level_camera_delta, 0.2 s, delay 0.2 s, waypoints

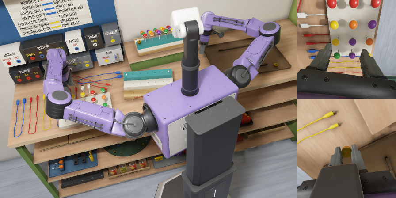R 215 1041 1341, -12 99 3, 18 0 98, 24. L -503 988 1036, 0 100 0, 2 0 -100, 66. Base. Camera 1159, -7 73 68, 100 9 0

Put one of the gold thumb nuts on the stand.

R370500460499507501490 L500499500 B500500500
